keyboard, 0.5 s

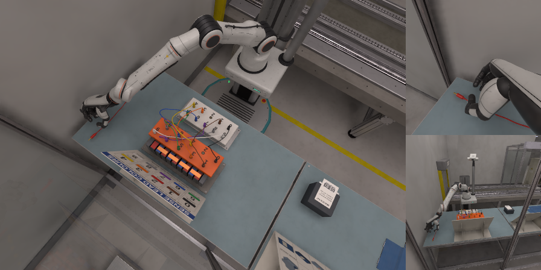R -477 1051 439, -26 85 -46, -88 -1 48, 13, tips 24 43 155, 25 91 157, 9 62 105, -14 57 93, -30 55 85. Base. Camera 1113, 5 94 35, 100 -5 0

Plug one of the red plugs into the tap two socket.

> f4 s1 x1
